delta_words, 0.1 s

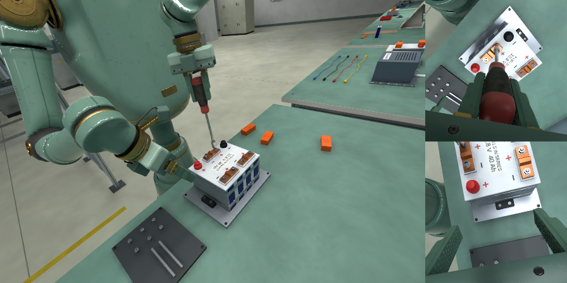R -137 304 346, 34 86 37, 73 0 -68, 94. L -61 191 507, 6 100 -6, 99 -7 -15, 29. Base. Camera 504, -9 57 82, 99 15 0

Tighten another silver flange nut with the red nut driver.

R right 0 L right 1 tipnear 2 ccw 28 tipleft 1 close 10
